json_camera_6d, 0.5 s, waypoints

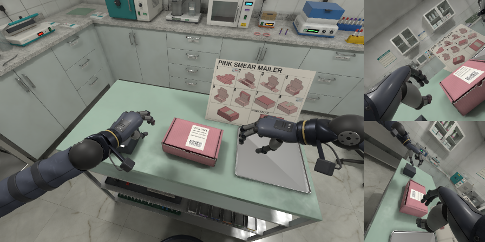R 216 74 509, -21 53 82, -80 -58 17, 40, tips 15 19 124, 24 75 126, 7 75 126, -10 40 66, -21 39 59. L -122 25 583, 29 17 94, -40 92 -4, 28, tips 15 -25 125, 24 -68 126, 6 -69 125, -10 -40 66, -22 -39 59. Base. Head 0 49. Camera 1515, 0 -66 -75
{"right": {"position": [0.216, 0.074, 0.509], "rotation": [-0.569, 0.620, -0.540, -0.796, -0.580, 0.173], "gripper": 0.040, "thumb": [0.015, 0.019, 0.124], "index": [0.024, 0.075, 0.126], "middle": [0.007, 0.075, 0.126], "ring": [-0.010, 0.040, 0.066], "little": [-0.021, 0.039, 0.059]}, "left": {"position": [-0.122, 0.025, 0.583], "rotation": [0.871, 0.365, -0.328, -0.400, 0.916, -0.042], "gripper": 0.028, "thumb": [0.015, -0.025, 0.125], "index": [0.024, -0.068, 0.126], "middle": [0.006, -0.069, 0.125], "ring": [-0.010, -0.040, 0.066], "little": [-0.022, -0.039, 0.059]}, "base": [0.000, 0.000, 0.000], "head": [0.002, 0.854]}

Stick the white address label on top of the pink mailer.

{"done": true}
